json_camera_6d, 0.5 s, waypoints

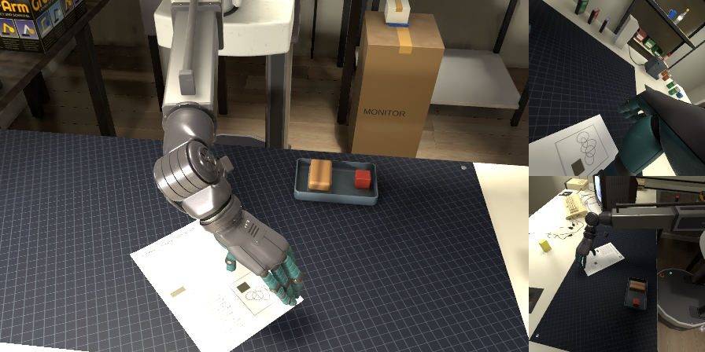R -1 161 805, 0 74 67, 93 25 -27, 93, tips 15 -10 122, 21 104 119, 4 105 123, -13 106 119, -28 101 98. Camera 725, 0 -75 -67
{"arm": {"position": [-0.001, 0.161, 0.805], "rotation": [0.372, -0.620, 0.691, 0.928, 0.251, -0.274], "gripper": 0.093, "thumb": [0.015, -0.010, 0.122], "index": [0.021, 0.104, 0.119], "middle": [0.004, 0.105, 0.123], "ring": [-0.013, 0.106, 0.119], "little": [-0.028, 0.101, 0.098]}}

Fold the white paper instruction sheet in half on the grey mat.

{"arm": {"position": [-0.007, 0.186, 0.815], "rotation": [0.350, -0.624, 0.698, 0.937, 0.238, -0.257], "gripper": 0.093, "thumb": [0.015, -0.010, 0.122], "index": [0.021, 0.104, 0.119], "middle": [0.004, 0.105, 0.122], "ring": [-0.013, 0.106, 0.119], "little": [-0.028, 0.101, 0.099]}}
